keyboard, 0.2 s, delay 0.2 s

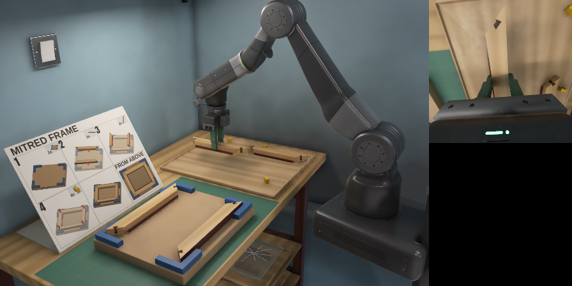R -7 564 1403, 1 100 0, 53 0 85, 33. Base. Camera 1470, -1 37 93, 100 3 0

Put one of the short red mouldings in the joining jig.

> a3 r2 s44 x33
